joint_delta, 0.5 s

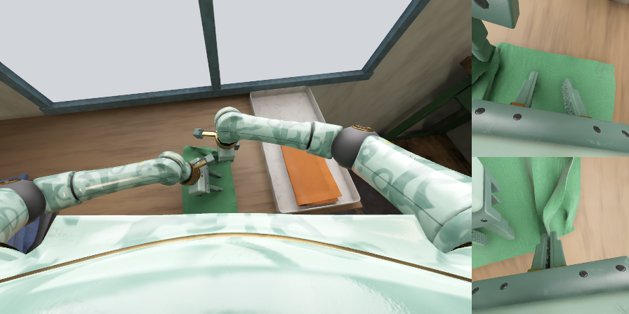R joints 55 8 -85 84 76 -88 5, 398 52 827, 6 18 -98, 99 12 8, 3. L joints 35 43 -80 111 62 -50 -6, 302 63 797, 7 -57 -82, -99 -12 0, 40. Torso joints 390. Base. Head 0 64. Camera 110 0 1405, 44 0 -90, 0 -100 0

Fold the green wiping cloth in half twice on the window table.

R508479501457535484486497 L500498499496501501498500 B500500500
